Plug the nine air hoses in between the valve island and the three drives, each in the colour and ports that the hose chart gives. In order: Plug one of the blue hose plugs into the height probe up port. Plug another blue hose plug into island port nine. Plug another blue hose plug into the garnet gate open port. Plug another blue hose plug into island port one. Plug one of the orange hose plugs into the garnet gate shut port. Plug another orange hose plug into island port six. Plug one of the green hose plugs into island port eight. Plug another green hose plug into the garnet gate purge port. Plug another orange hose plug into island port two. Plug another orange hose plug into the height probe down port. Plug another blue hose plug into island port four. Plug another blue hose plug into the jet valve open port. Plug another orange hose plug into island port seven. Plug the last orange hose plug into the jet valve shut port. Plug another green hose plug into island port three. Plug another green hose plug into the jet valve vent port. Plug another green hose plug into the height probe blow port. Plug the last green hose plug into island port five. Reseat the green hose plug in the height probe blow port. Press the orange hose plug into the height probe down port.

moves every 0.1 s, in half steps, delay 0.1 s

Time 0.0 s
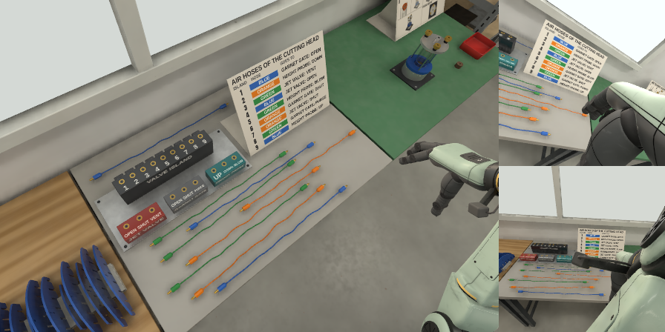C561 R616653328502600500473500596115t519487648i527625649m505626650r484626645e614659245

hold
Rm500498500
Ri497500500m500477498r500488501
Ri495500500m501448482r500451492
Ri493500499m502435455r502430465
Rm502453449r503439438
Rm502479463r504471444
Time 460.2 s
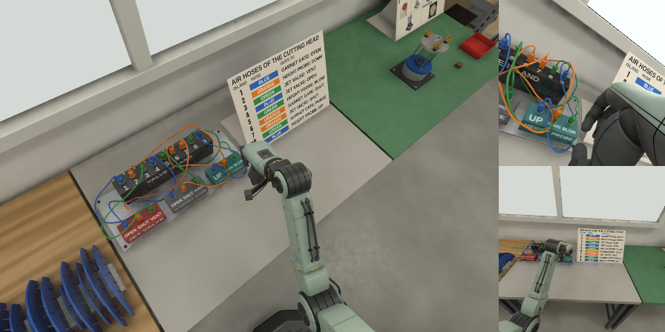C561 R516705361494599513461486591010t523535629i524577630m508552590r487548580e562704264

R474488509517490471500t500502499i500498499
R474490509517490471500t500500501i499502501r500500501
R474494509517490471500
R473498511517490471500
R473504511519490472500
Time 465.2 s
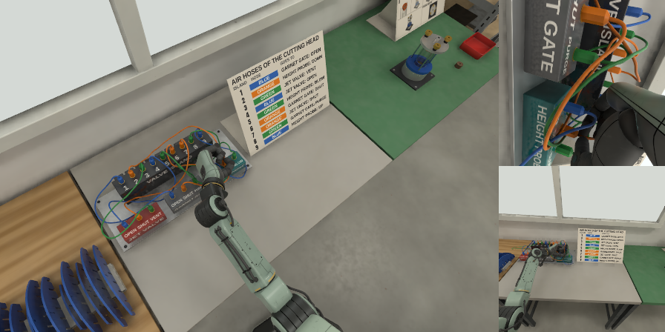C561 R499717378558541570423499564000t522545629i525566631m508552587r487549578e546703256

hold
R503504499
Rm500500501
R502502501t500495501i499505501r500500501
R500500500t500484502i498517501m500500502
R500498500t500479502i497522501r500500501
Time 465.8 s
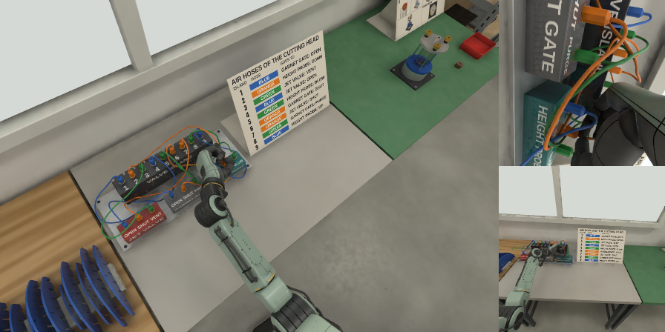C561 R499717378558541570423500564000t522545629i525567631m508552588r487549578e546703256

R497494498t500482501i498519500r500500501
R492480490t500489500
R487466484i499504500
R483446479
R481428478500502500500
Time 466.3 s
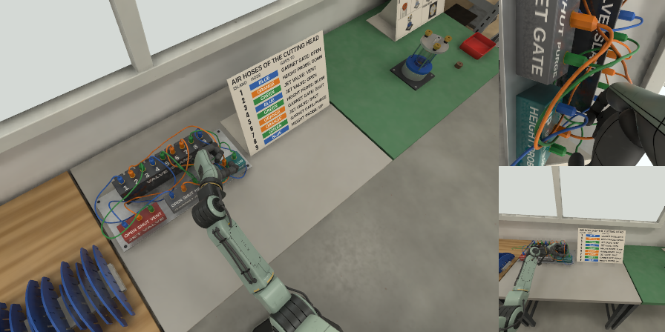C561 R497713376558541570423500564030t522522631i522590632m508552590r486549580e545703256

R488418478500504500500
R502420472500504500500
R530450455500506500500
R557486437500506500500
R567516429498506499500
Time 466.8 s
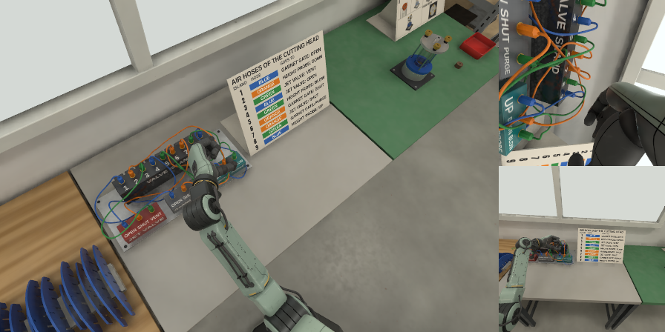C561 R498694368560541569425499566031t522521631i521591632m508552590r486549580e542702255

R565532428499508497500
R560540432501508498500
R556544434500508500500
R554544438
R552542441499506497500
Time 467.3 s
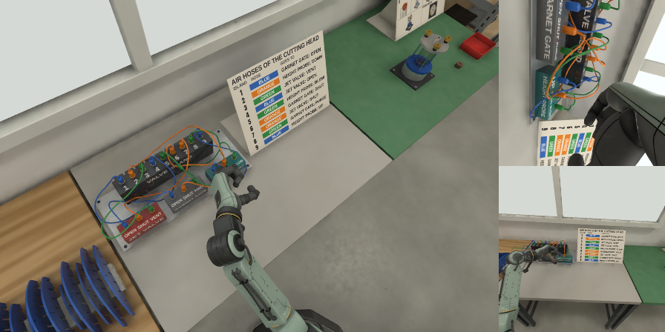C561 R515702348563541566428499569031t522521631i521591632m508552590r486549580e557713239

R547536448499506497500
R540532455
R533528465500504500500
R528522473
R516512484
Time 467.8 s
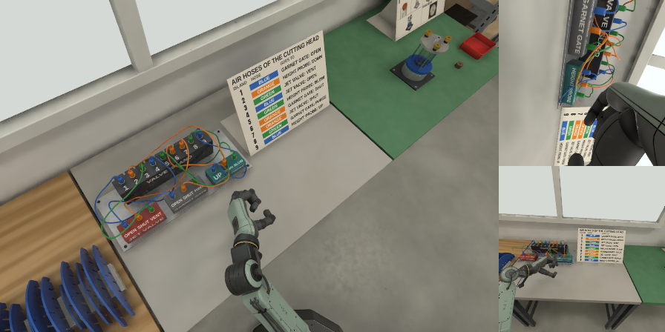C561 R528711334565541564430499572031t522521631i521591632m508552590r486549580e571718224

hold
hold
hold
hold
hold
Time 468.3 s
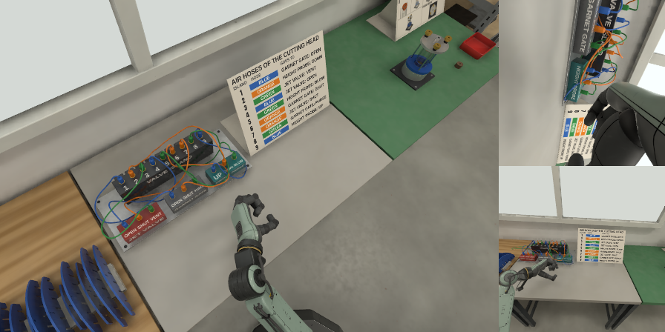C561 R529712333566541563430500572031t522521631i521591632m508552590r486549580e572718223

hold
hold
hold
hold
hold
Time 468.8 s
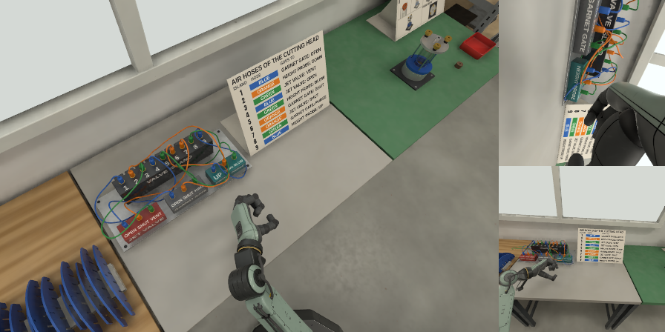C561 R529712333566541563431500572031t522521631i521591632m508552590r486549580e572718223

hold
hold
hold
hold
hold
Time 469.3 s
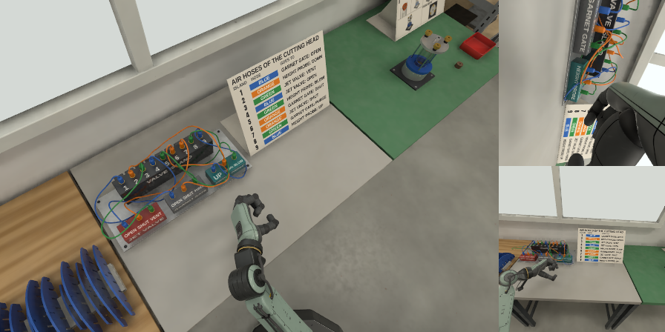C561 R529712333566541563431500572031t522521631i521591632m508552590r486549580e572718223

done
